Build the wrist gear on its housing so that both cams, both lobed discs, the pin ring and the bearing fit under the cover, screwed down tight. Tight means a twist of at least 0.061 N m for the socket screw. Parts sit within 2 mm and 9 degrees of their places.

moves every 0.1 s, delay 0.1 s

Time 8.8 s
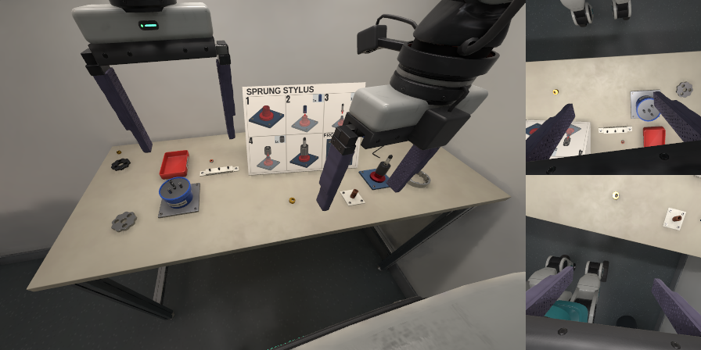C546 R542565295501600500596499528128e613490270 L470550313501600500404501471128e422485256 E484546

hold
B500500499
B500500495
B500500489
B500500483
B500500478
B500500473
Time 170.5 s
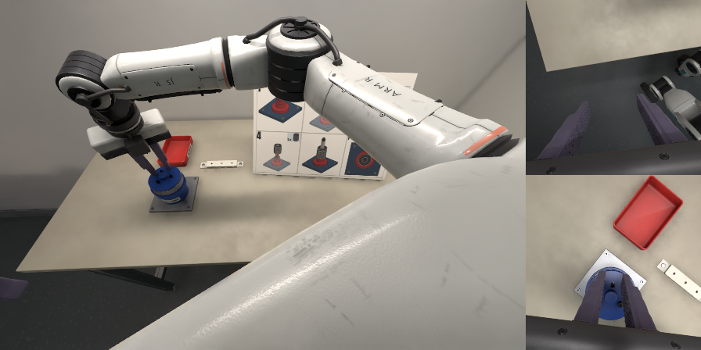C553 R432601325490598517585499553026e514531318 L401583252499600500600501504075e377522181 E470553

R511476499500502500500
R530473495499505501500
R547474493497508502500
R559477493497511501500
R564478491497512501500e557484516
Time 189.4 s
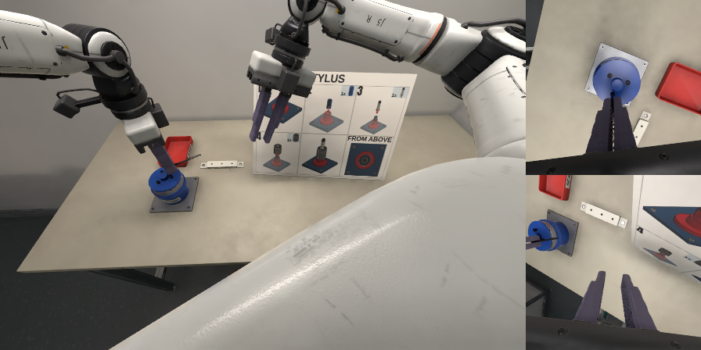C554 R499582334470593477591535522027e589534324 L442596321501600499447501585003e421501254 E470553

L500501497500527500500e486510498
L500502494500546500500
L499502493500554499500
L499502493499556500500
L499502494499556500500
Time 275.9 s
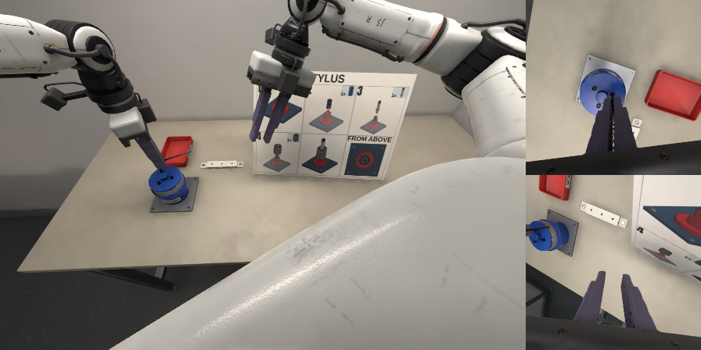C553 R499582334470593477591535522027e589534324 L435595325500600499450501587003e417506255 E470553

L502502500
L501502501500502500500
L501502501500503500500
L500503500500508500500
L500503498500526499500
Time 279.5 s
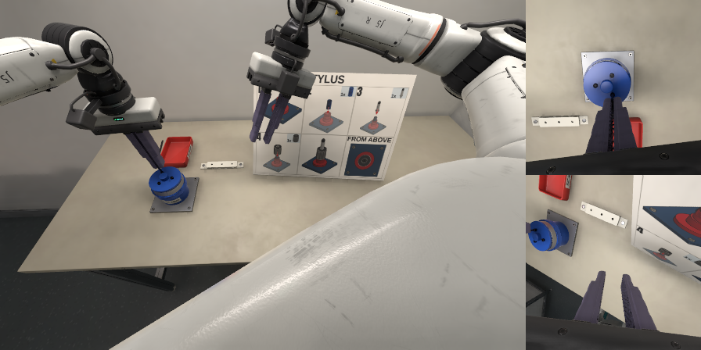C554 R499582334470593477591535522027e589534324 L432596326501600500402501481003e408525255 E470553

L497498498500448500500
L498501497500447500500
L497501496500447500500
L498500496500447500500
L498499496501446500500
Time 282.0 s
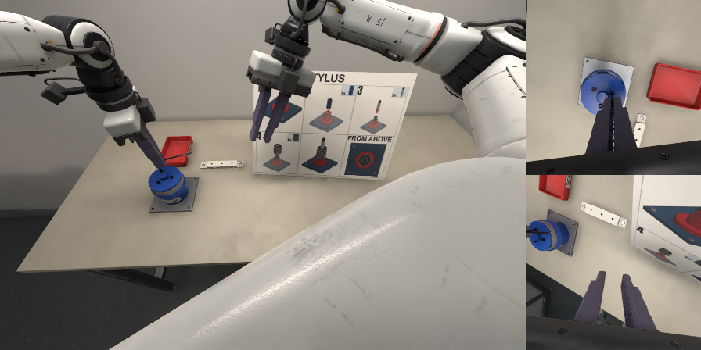C553 R499581334470593477591535522027e589534324 L435594325500600499453501588003e417506255 E470553

L500500501500490500500
L500501500
L500500500500500500500
hold
L500502499
L500505499
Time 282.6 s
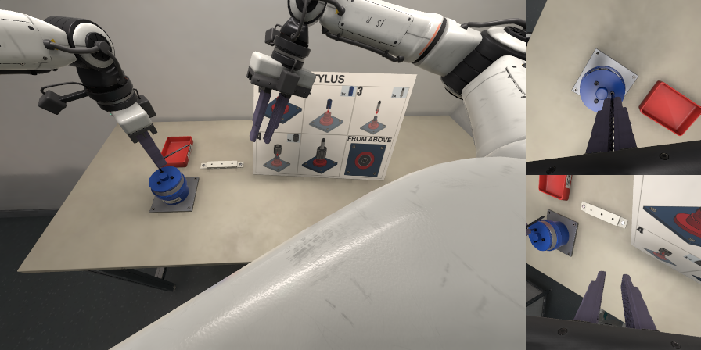C553 R499582334470593477591535522027e589534324 L435595325501600499431501572003e419505255 E470553

L499505499
L499502499
L500502499
hold
L501502500
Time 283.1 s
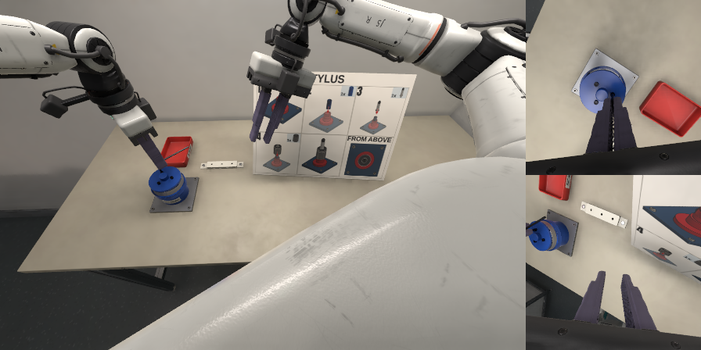C553 R499582334470593477591535522027e589534324 L434596325501600500431501572003e418505255 E470553

hold
L500502501
hold
L499501501500501500500
L498501500500502500500
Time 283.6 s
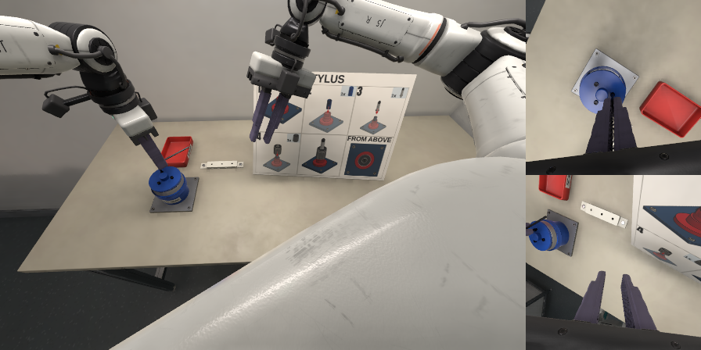C553 R499582334470593477591535522027e589534324 L434596325501600499431501572003e419506256 E470553

L499501499501503500500
L500502499501508501500
L501502498500525501500
L503502496499543500500
L502502496499552500500
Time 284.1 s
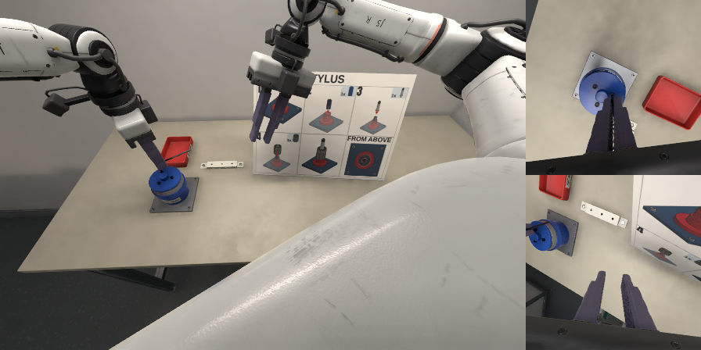C553 R499582334470593477591535522027e589534324 L435596325500600500446500584003e417506255 E470553

L502502495499554500500
L500502495500553500500
L499502495500553499500
L497502496499554499500
L496502496499554500500
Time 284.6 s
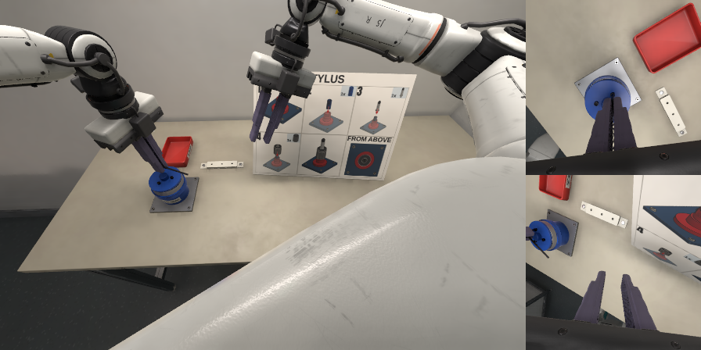C553 R499582334470593477591535522027e589534324 L435597323499600500532500595003e412509253 E470553

L496503496499553500500
L496503497499553500500e494506498
L496503498499554500500e496506499
L496503499499554500500
L496503500500553500500
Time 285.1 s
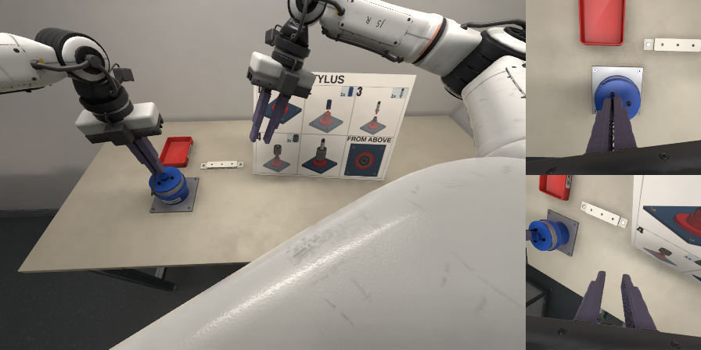C553 R499582334470593477591535522027e589534324 L433597321499600500599501512003e408513252 E470553

L496503501500553500500
L496503502499554500500
L496504503499554500500
L497504503500554500500
L498503504500553501500
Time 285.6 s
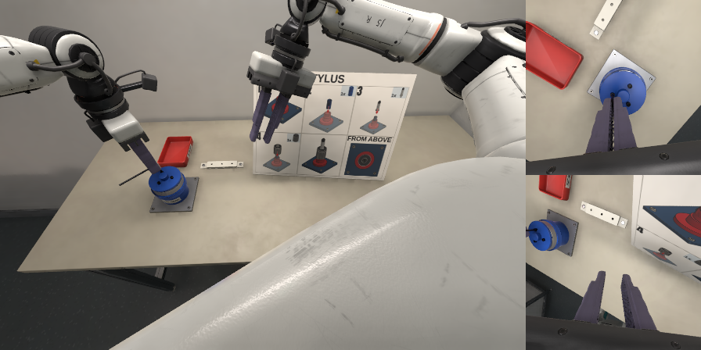C553 R499582334470593477591535522027e589534324 L431596321500600501562501422003e405518252 E470553

L499503504499553501500e504505504
L499503505499554500500e504504504
L500503504500554500500
L501503504500553500500
L502503504500553501500
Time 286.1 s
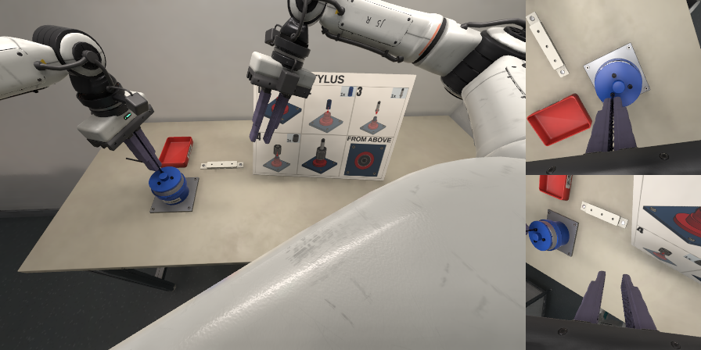C553 R499582334470593477591535522027e589534324 L430597324501600501466501406003e406521253 E470553

L503503503500554501500
L503503502500554500500
L504503501500550500500
L502503501500531500500
L501503500
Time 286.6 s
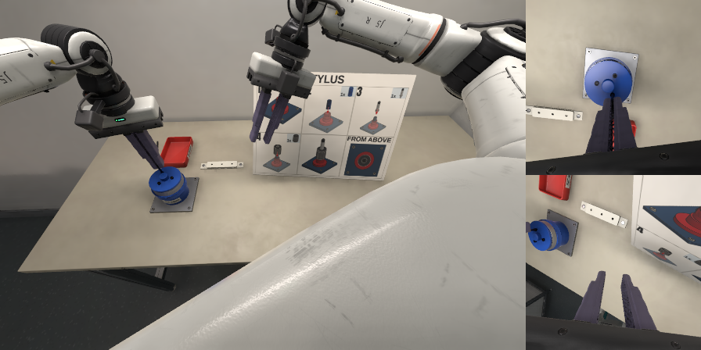C553 R499582334470593477591535522027e589534324 L432597326501600501403501477003e407524255 E470553

hold
hold
L500499500500498500500
L499496500500492500500
L498494500500473500500
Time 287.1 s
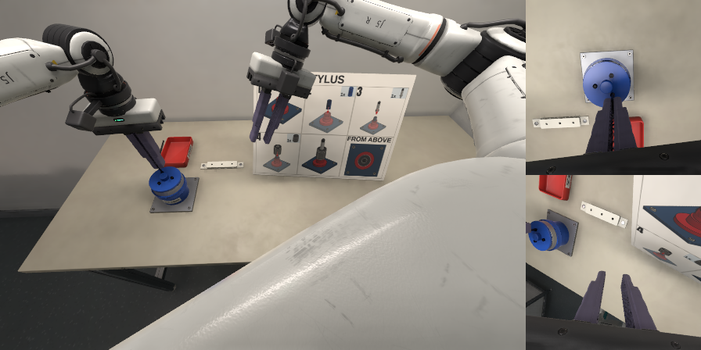C553 R499582334470593477591535522027e589534324 L432597326501600501401501485003e407525255 E470553

L496495500500455500500
L496499498500448500500e500493498
L497500497500447500500e500492498
L498499497500447500500e498494497
L498499496500447500500e497494497
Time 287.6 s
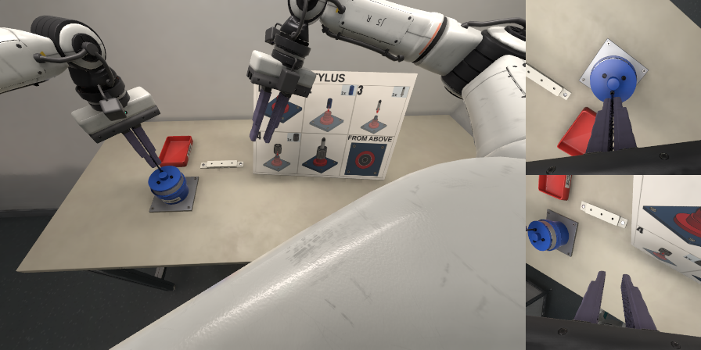C553 R499581334470593477591535522027e589534324 L431595325500600501432501426003e407521254 E470553

L499501495500447499500e497494496
L500501495501447499500
L501500495500447500500
L502499496500447500500
L503500496500447500500
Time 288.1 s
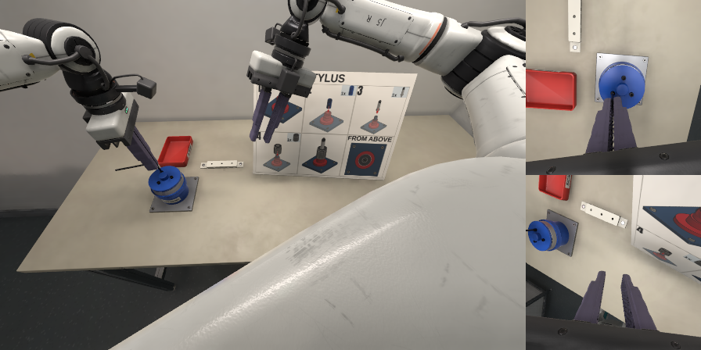C554 R499581334470593477591535522027e589534324 L430595322500600501536501407003e406518252 E470553

L504500497500447500500
L504500498500446500500e504490500
L504500499500446500500
L505500499500447500500
L505500500500447500500
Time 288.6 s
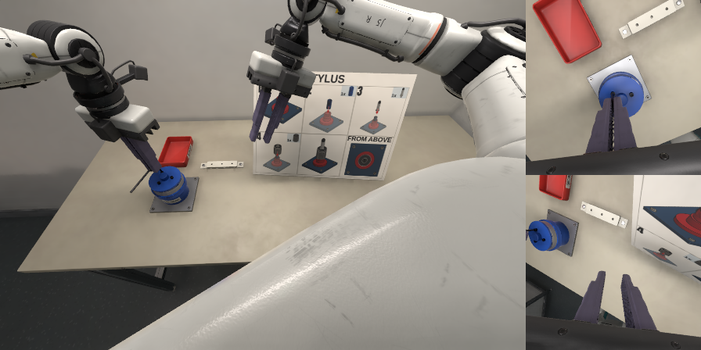C553 R499582334470593477591535522027e589534324 L433595321499600500598501483003e407514252 E470553

L504500501500447500500
L504500502500447500500
L504500503500447500500e510491503
L503500503500447500500
L502499504500447500500
